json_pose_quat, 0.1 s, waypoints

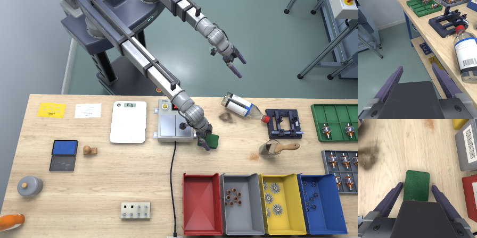R 837 -186 30, 41 12 -90, 55 -82 14, 80. L 704 204 82, 66 31 -68, 43 -90 0, 80. Camera 909 -525 1104, -22 27 -94, 71 71 4
{"right": {"position": [0.837, -0.186, 0.030], "rotation": [0.005, 0.929, 0.297, 0.221], "gripper": 0.080}, "left": {"position": [0.704, 0.204, 0.082], "rotation": [0.087, -0.895, -0.200, -0.389], "gripper": 0.080}}

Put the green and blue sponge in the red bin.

{"right": {"position": [0.837, -0.186, 0.024], "rotation": [0.014, 0.936, 0.297, 0.191]}, "left": {"rotation": [0.090, -0.897, -0.201, -0.384]}}
